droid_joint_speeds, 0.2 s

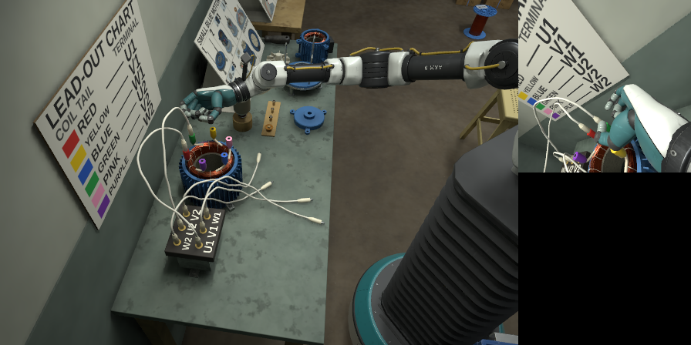R joints 21 58 69 103 -22 35, 595 -595 215, 79 58 -19, 59 -81 0, 13, tips 18 27 107, 17 67 108, 7 43 74, -10 40 66, -21 39 59. Torso joints 337. Base. Camera 834 143 911, -33 -55 -77, -86 51 0

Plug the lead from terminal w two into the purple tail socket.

[-0.14, 0.21, 0.17, 0.03, 0.07, 0.23, 0.87, 0.000, 0.000, 0.000, 0.000, 0.000, 0.000, 0.000, 0.000, 0.000, 0.000, 0.000, 0.000, 0.000, 0.000, 0.000, 0.000, 0.000, 0.000, 0.00]
